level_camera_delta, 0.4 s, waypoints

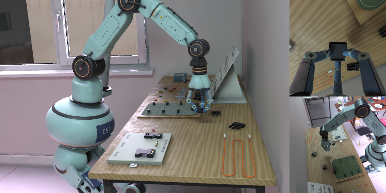R 213 406 1435, 1 100 0, 98 -1 17, 26, tips 0 -20 145, 17 11 145, -19 11 145. Base. Camera 482, -1 23 97, 100 5 0

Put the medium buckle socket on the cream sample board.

R409501396497449498485t500508497i489496496m513493493 B500500500
